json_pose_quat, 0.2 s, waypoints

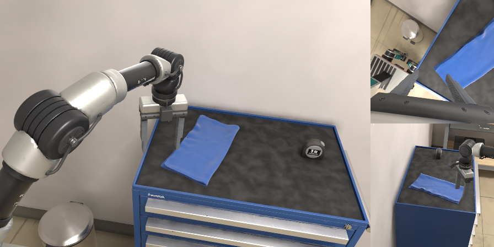R 325 480 1055, -3 -2 -100, 91 40 -3, 89. Camera 473 -273 1721, -8 79 -60, 99 15 6
{"arm": {"position": [0.325, 0.480, 1.055], "rotation": [0.008, -0.547, -0.837, 0.015], "gripper": 0.089}}

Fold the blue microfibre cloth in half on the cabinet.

{"arm": {"position": [0.287, 0.460, 1.096], "rotation": [0.008, -0.549, -0.836, 0.018], "gripper": 0.115}}
